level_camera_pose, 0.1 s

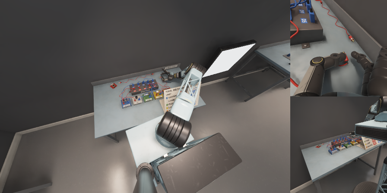R 229 1004 938, -83 48 28, 19 -23 96, 18, tips 0 10 161, 30 124 157, 0 51 179, -30 125 156. Camera 1893, 0 85 53, 100 0 0
R557751485417548528519477596018t500500500i500500500m500500500r500500500

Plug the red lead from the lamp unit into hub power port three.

R557751485417548528519477596021t500501499i500502498m500504500r500501499
